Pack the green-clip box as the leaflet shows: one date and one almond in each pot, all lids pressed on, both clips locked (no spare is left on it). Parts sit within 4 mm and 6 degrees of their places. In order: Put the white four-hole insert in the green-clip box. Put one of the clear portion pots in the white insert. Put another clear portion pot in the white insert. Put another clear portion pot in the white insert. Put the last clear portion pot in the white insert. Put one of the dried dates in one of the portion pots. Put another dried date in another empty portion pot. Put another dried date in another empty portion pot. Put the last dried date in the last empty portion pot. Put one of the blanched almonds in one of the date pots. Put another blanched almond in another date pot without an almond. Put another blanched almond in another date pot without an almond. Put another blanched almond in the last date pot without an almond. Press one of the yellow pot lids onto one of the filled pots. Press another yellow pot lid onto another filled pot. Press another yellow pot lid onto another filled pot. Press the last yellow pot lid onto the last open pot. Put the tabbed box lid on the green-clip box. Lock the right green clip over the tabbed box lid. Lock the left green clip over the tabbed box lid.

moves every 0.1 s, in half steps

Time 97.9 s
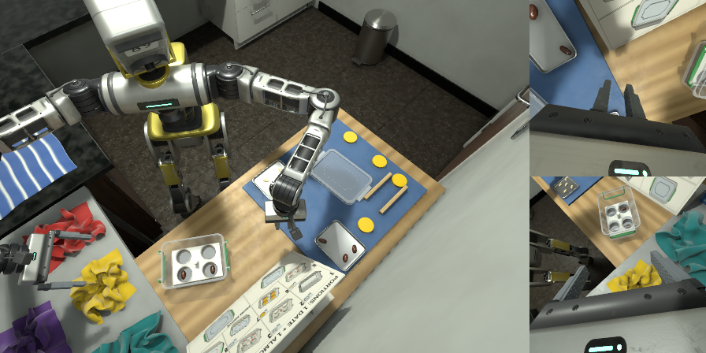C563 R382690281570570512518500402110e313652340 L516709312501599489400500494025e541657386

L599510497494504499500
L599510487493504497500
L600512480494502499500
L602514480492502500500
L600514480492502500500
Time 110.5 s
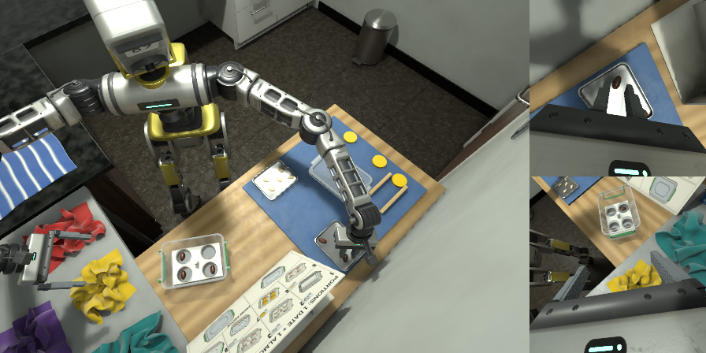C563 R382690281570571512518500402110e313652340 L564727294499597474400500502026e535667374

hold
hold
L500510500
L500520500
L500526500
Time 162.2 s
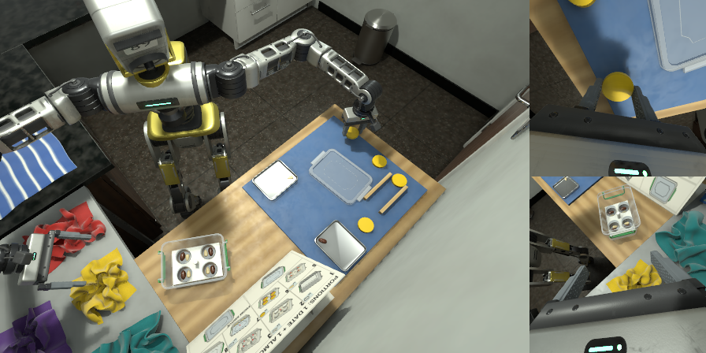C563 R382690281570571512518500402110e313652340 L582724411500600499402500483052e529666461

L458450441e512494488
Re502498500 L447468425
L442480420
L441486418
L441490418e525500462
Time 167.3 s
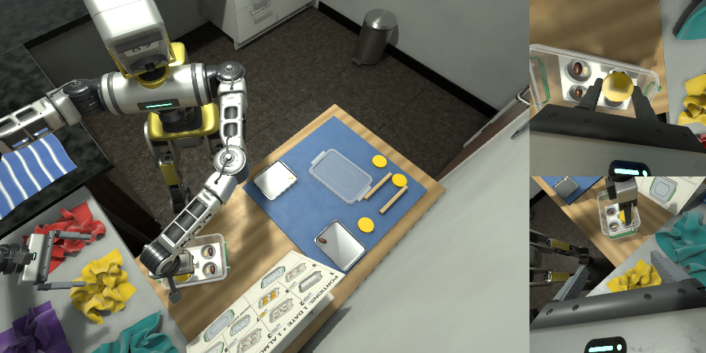C563 R382690281570571512518500402110e313652340 L437724279500600500402500483052e477663339

L500524500
L500516500
L500512500
L500510500
L498510502
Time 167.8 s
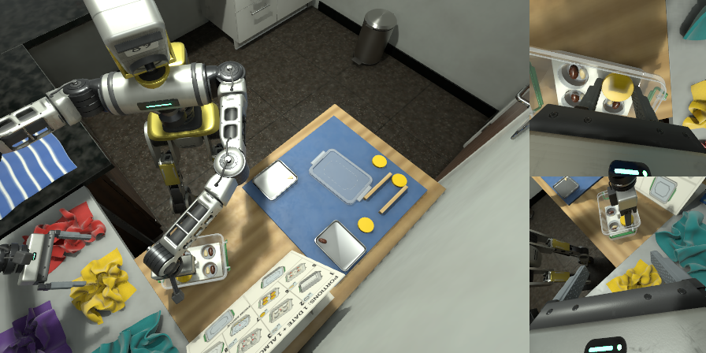C563 R382690281570571512518500402110e313652340 L437728279500600500402500483052e477666339

L500508500
L500508500
L500508500
hold
hold
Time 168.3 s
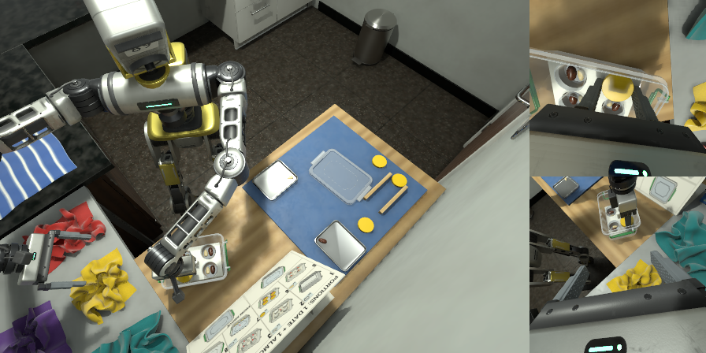C563 R382690281570571512518500402110e313652340 L437730279500600499402500483052e477667339

hold
L500506500
L500508500
L500512500
L502514500
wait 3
L502508502
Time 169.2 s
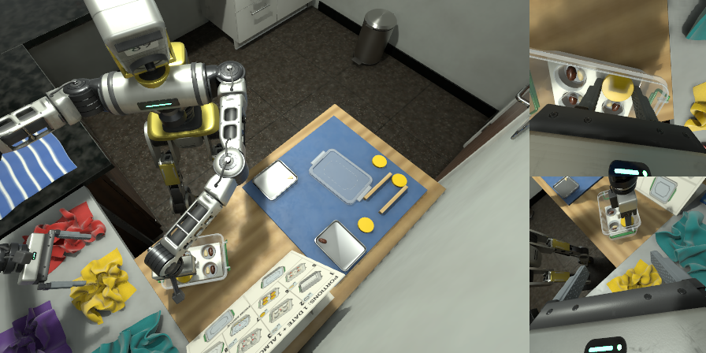C563 R382690282570571512518500402110e313652340 L437730279500600499402500483052e476667339

L502500502
L502494500
L500490500
L498486500
L498488500
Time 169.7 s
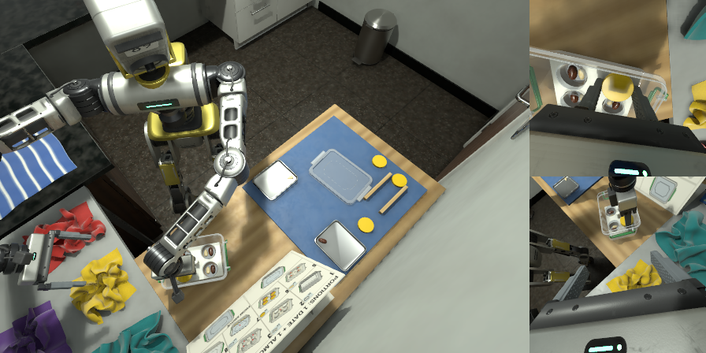C563 R382690281570571512518500402110e313652340 L437728279500600500402500483052e477666339

hold
hold
hold
L500506500
L498512502
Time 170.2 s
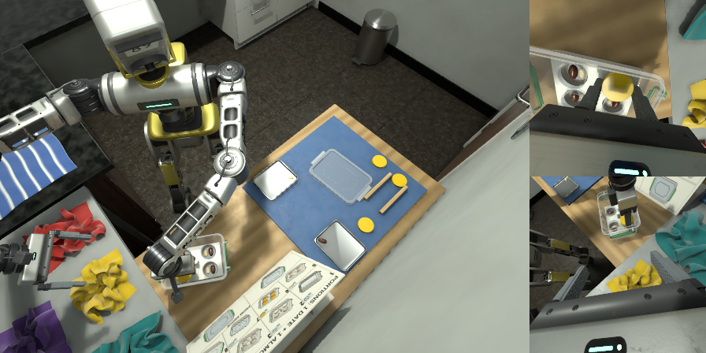C563 R382690281570571512518500402110e313652340 L437728279500600500402500483052e477666339

L498512502
L498508502
L498506500
L500504500
L500502500
hold
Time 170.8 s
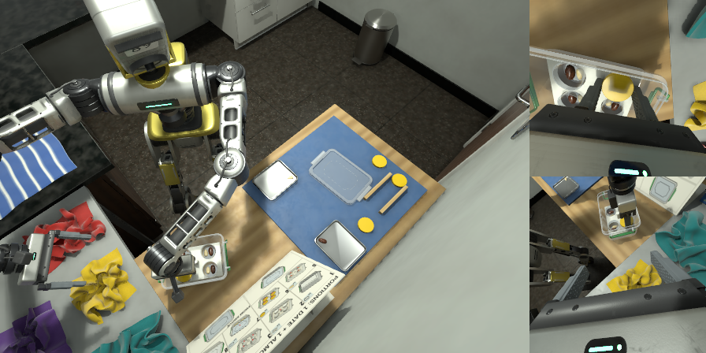C563 R382690281570571512518500402110e313652340 L436730280500600500402500483052e477667339

hold
L500502500500500500514
L500502500500500500511
hold
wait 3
L500482500
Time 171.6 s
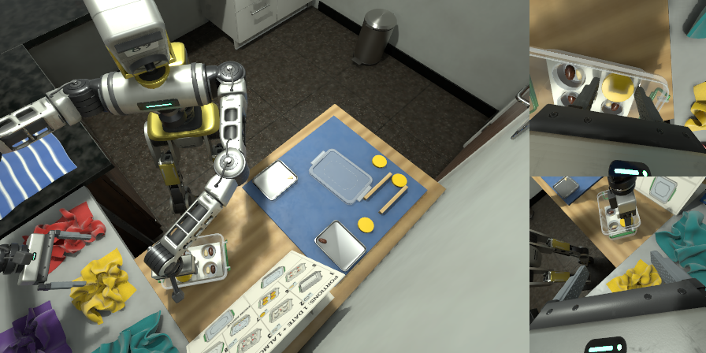C563 R382690281570571512518500402110e313652340 L436730280500600500402500483063e477667339

L500462500
L500440500
L505428503502500500503
L523424514
L546432528
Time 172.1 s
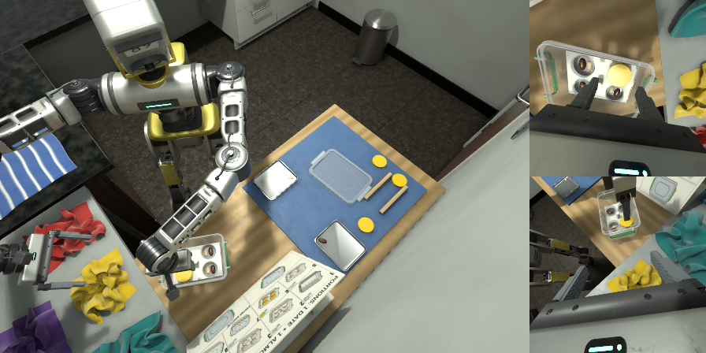C563 R382690281570570512518500402110e313652340 L438715281500600500401500483066e480659339

L567456542
L577482550
L584500555
L588504554
L590504556e594494551
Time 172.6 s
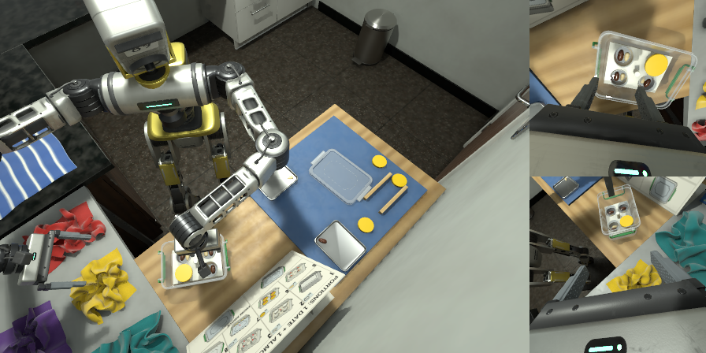C563 R382690281570570512518500402110e313652340 L458709294500600500402500483066e507655347

L590502556
L588502556
L588504556
L588504554
L588502554
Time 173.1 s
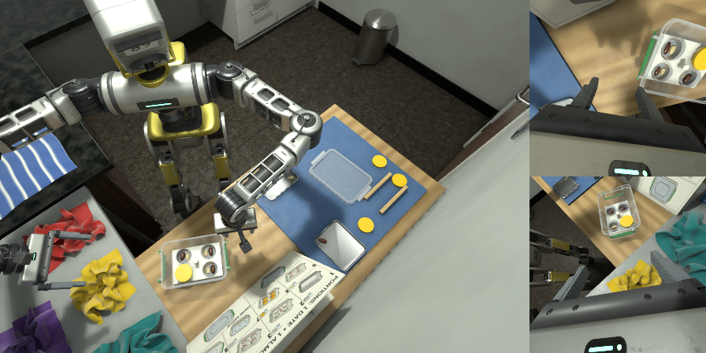C563 R382690281570570512518500402110e313652340 L482710308500600500402500483066e528655364

L588502554
L586502555
L586504555500498500500
L586504556500496500500
L588504556500494500500
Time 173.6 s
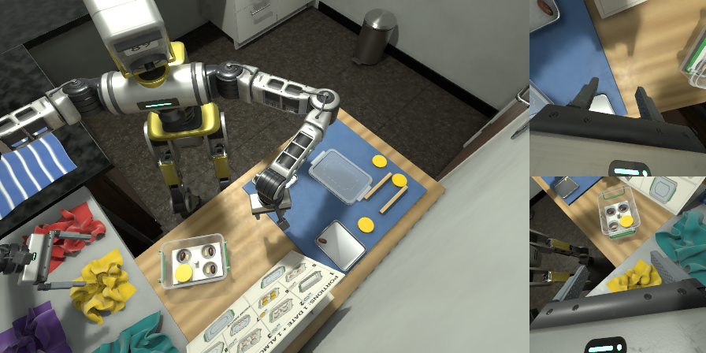C563 R382690281570570512518500402110e313651340 L505711323500600500402500481066e541657386

L586504556502494500500
L586506556502494500500
L586506556
L586506556500496500500
L586506556500494500500
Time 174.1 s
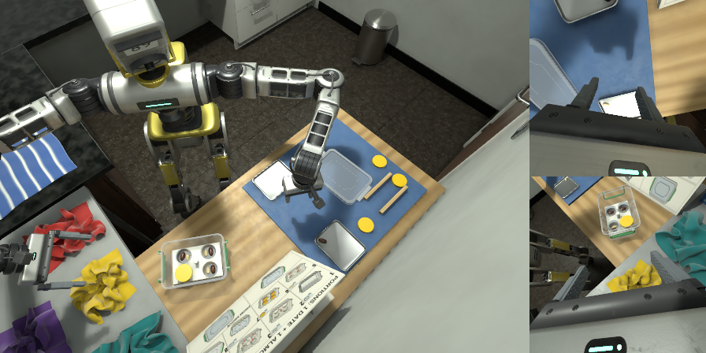C563 R382690281570570512518500402110e313651340 L528712338500600500403500477066e546660408

L584506557500494498500
L584506557502494498500
L584504557502494500500
L586504556500494500500
L586506556500496500500
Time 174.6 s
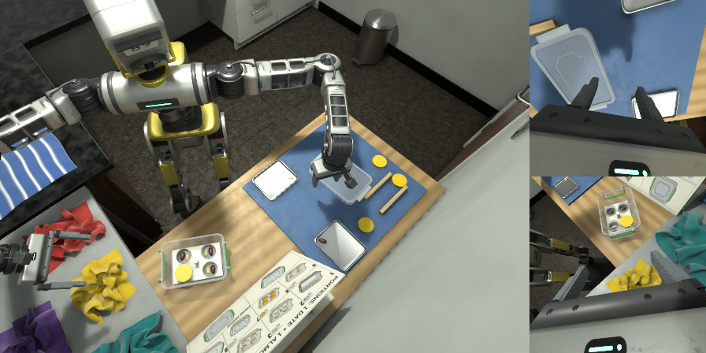C563 R382690281570570512518500402110e313651340 L551713353500600500404500471066e545661425

Re500498500 L586508556500496500500e492510540
L586508555500494500500
L588508552500494498500
L588508552502494498500
L588508552502494500500
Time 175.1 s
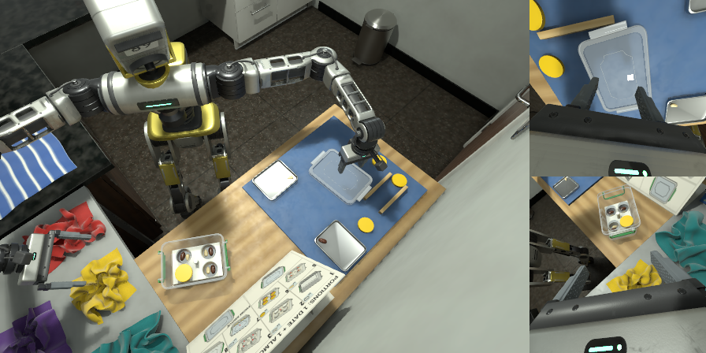C563 R382690281570570512518500402110e313651340 L574715368500600500406500467066e544662433

L588506552500494500500
L587506550500494498500
L585508549500494498500
L580510543500494498500
L570520535
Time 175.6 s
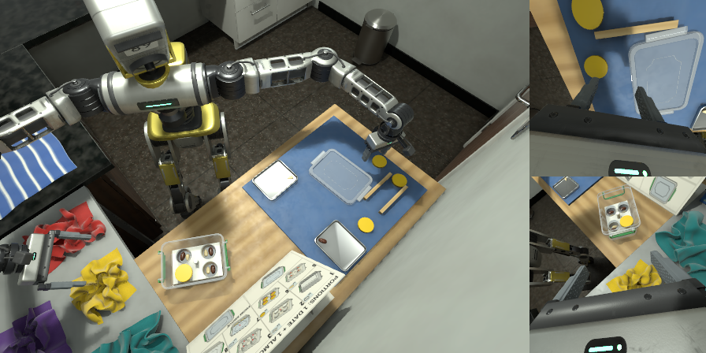C563 R382690281570571512518500402110e313651340 L597717381500600500408500462066e544661431

L558528525500496498500
L539536513
L523540504
L514534497
L507526497
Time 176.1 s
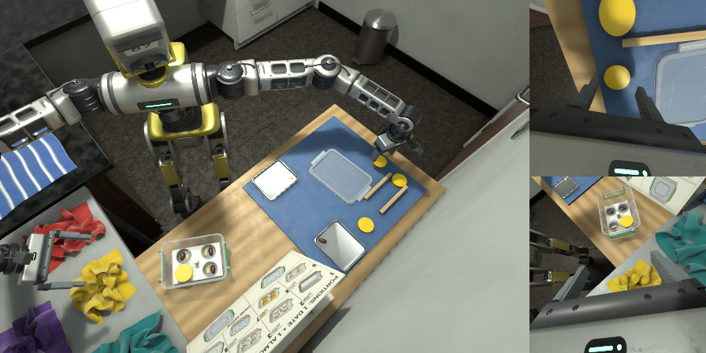C563 R382690281570571512518500402110e313651340 L607726385500600500408500460066e546662423

L504514497
hold
L500500500
hold
L500502500
L500510500
L498520500
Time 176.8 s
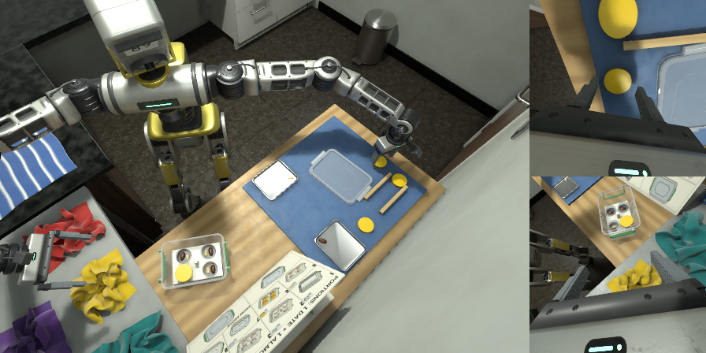C563 R382690281570571512518500402110e313651340 L607729385501600500408500460066e546662422

L498526502
L498524500
L500520500
L500514498
L500508498
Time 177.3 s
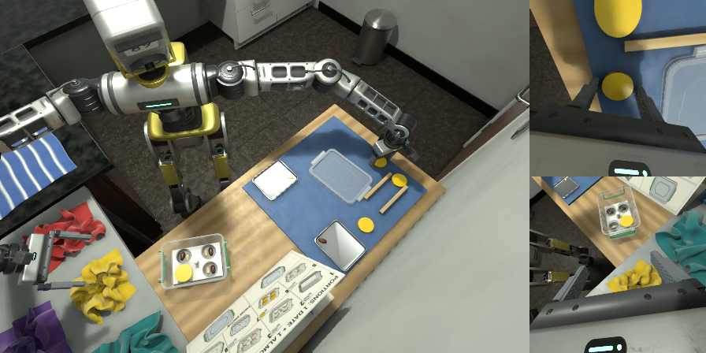C563 R382690281570571512518500402110e313651340 L607735385501600500408500460066e546663420

hold
hold
hold
L500500500500500500460
L500500500500500500460
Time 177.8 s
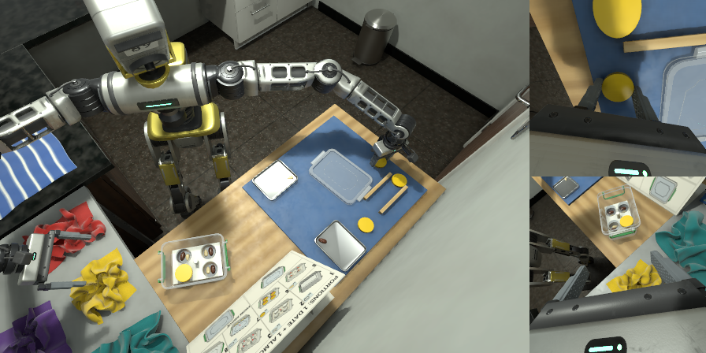C563 R382690281570571512518500402110e313651340 L607735385500600500408500460052e546663420

L500500500500500500460
L500500500500500500490
L500500500500500500490
L500500500500500500490
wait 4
L500482500
L500464500
L496446499
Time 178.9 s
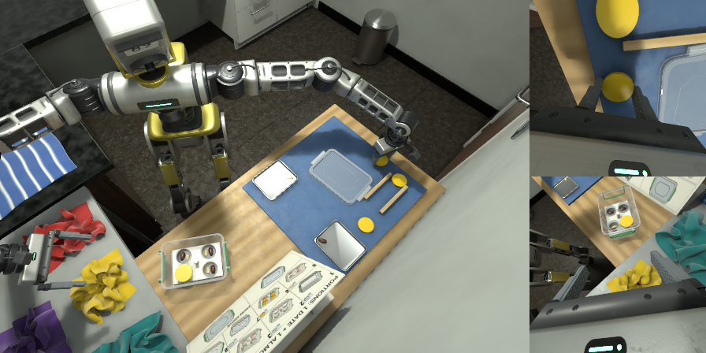C563 R382690281570571512518500402110e313651340 L607730385501600500408500460052e546662421

L486436492
L464438481502502502500
L441448467502504502500
L425464460500506500500
L418478455498506500500
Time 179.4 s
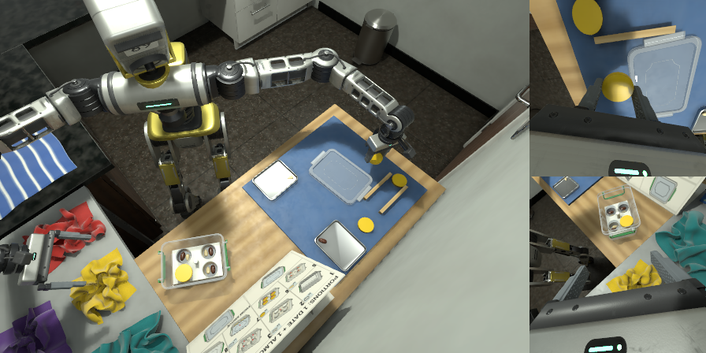C563 R382690281570571512518500402110e313651340 L593717377501600500407501463052e544661430

L414486454500506502500
L411488452500506502500
L411488452500506502500
L411488452
L413490452500504502500
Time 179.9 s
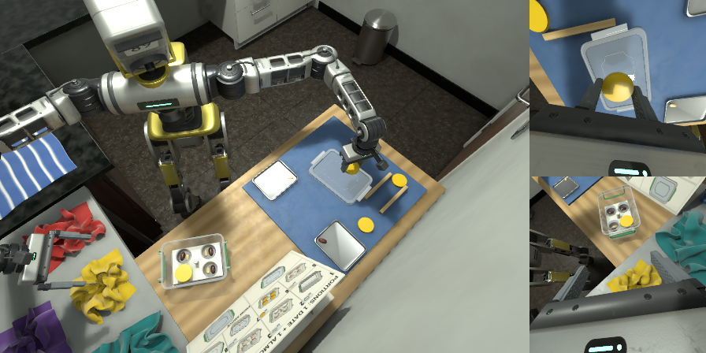C563 R382690281570571512518500402110e313651340 L570713365501600500406501467052e544660432

L415488449500506502500
L415490449500506502500
L416490447498506502500
L420494446498506500500
L422494444500506500500
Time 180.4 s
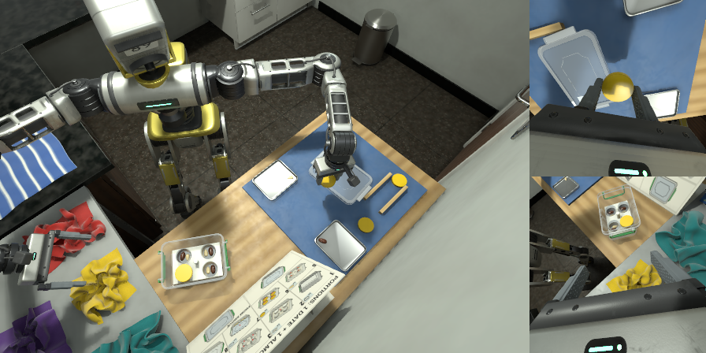C563 R382690281570571512518500402110e313651340 L548711351501600500404501473052e546660424

L421496442
L419496440500504502500
Re500500502 L417496441500506502500e501494431
L417494443500506500500
L419492442498504500500
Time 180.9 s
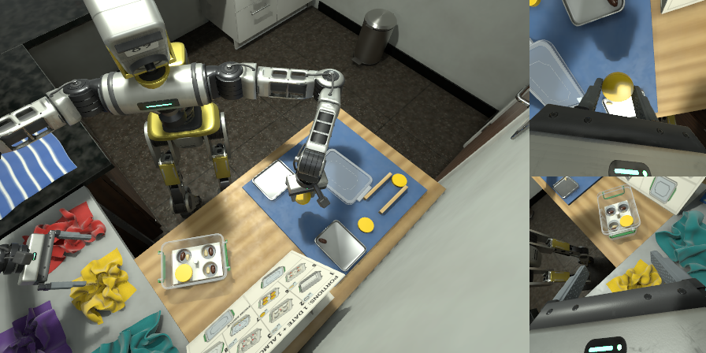C563 R382690281570571512518500402110e313651340 L527709335501600500403501477052e546660406

L417496443500504500500
L419496442500506500500
L421496442
L422494444498504502500
L420494444498506500500
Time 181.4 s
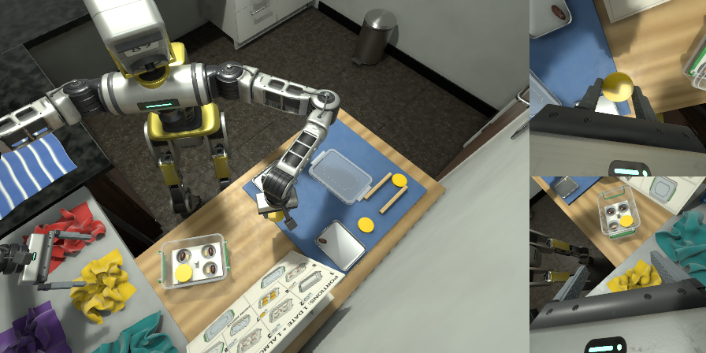C563 R382690281570571512518500402110e313651340 L505708320500600500402500481052e541659385

L419496442
L419498440
L421498440
L421498442
L423498442
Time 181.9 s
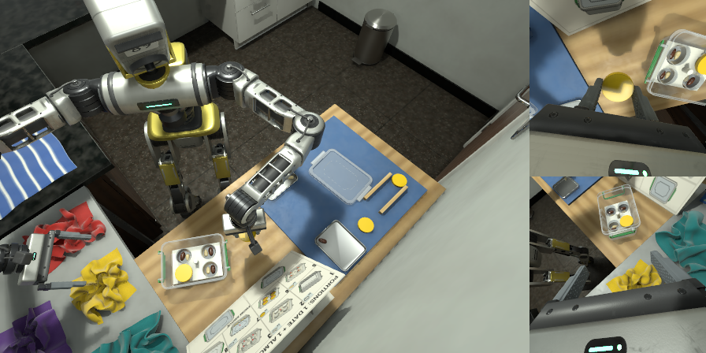C563 R382690281570571512518500402110e313651340 L484707304501600500402501482052e528659364

L423498440e432490434
L423498440
L423498442
L428502445
L435504450
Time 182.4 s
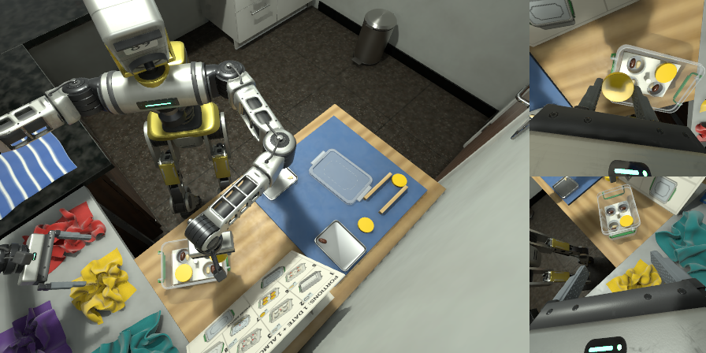C563 R382690281570571512517500402110e313651340 L464707289501600500402501482052e508657348

L447514459
L459526469
L476534480
L488536490
L497530496
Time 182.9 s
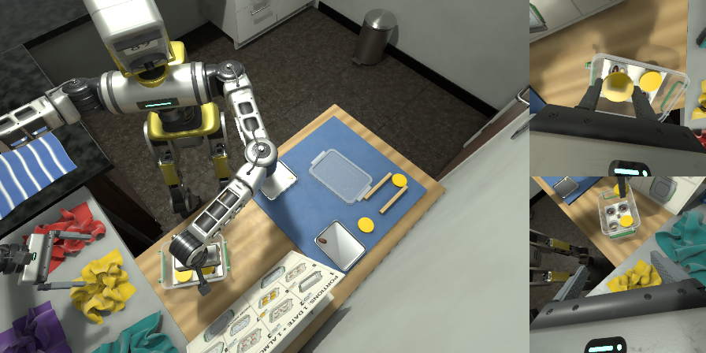C563 R382690281570571512518500402110e313651340 L456715283501600500402501482052e496660343

L500520500
L500510500
hold
hold
hold
L500510500
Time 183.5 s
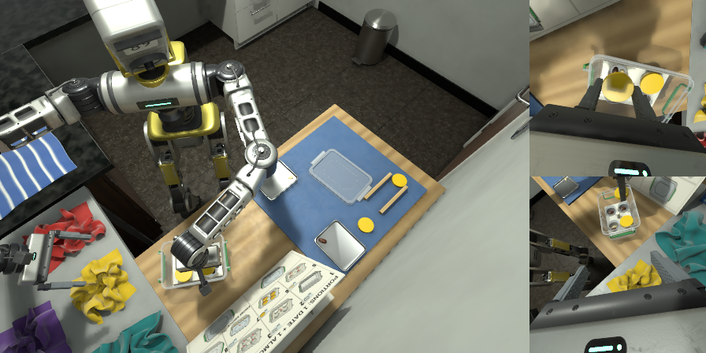C563 R382690281570571512518500402110e313651340 L456717283501600500402500482052e496662343

L500522500
L500532500
L500534500
L500532500
L500530500
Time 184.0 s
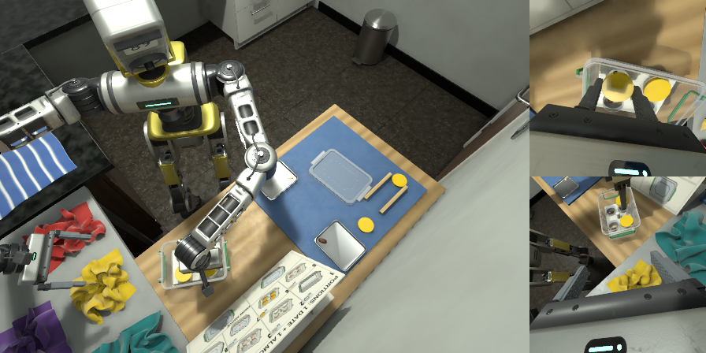C563 R382690281570571512518500402110e313651340 L456725283501600500402501482052e496665343

L500522498
L500516500
L500512500
L500510500
L500510500
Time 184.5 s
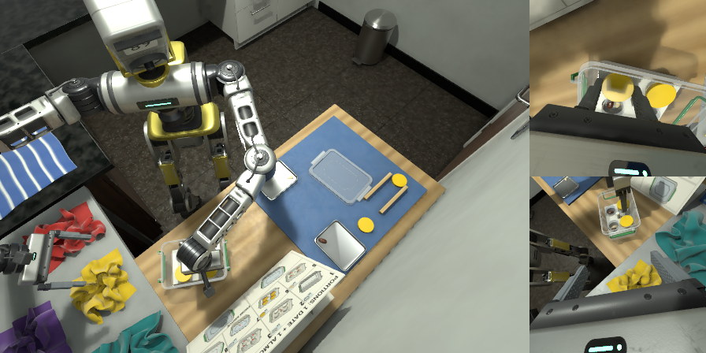C563 R382690281570571512518500402110e313651340 L456729283501600500402500482052e496667343

L498510500
L500508500
L500508500
L500510500
L500514500
